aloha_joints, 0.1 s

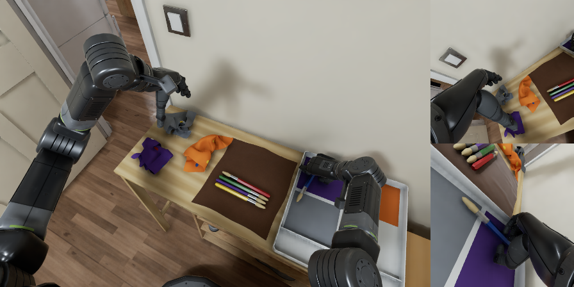R joints 74 14 -57 14 98 -66 -102, 679 -214 845, 27 -3 -96, 14 99 0, 14, tips 17 26 106, 17 68 108, 7 43 74, -10 40 66, -21 39 59. L joints 83 33 -39 104 55 -115 46, 498 190 1184, 0 0 -100, -100 0 0, 96, tips 15 12 123, 21 -106 124, 4 -106 125, -13 -107 122, -28 -104 102. Torso joints 311. Base. Camera 182 -123 1613, 50 31 -81, 47 -88 -5
[1.440, 0.579, -0.682, 1.817, 0.966, -2.014, 0.794, 1.00, 0.015, 0.012, 0.123, 0.021, -0.106, 0.124, 0.004, -0.106, 0.125, -0.013, -0.107, 0.122, -0.028, -0.104, 0.102, 1.288, 0.242, -1.000, 0.242, 1.716, -1.144, -1.783, 0.15, 0.017, 0.026, 0.106, 0.017, 0.068, 0.108, 0.007, 0.043, 0.074, -0.010, 0.040, 0.066, -0.021, 0.039, 0.059, 0.311, 0.000, 0.000, 0.000]

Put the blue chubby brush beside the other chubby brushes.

[1.440, 0.579, -0.682, 1.817, 0.966, -2.014, 0.794, 1.00, 0.015, 0.012, 0.123, 0.021, -0.106, 0.124, 0.004, -0.106, 0.125, -0.013, -0.107, 0.122, -0.028, -0.104, 0.102, 1.283, 0.251, -1.005, 0.266, 1.710, -1.137, -1.764, 0.15, 0.017, 0.026, 0.106, 0.018, 0.067, 0.108, 0.007, 0.043, 0.075, -0.010, 0.040, 0.066, -0.021, 0.039, 0.059, 0.311, 0.000, 0.000, 0.000]
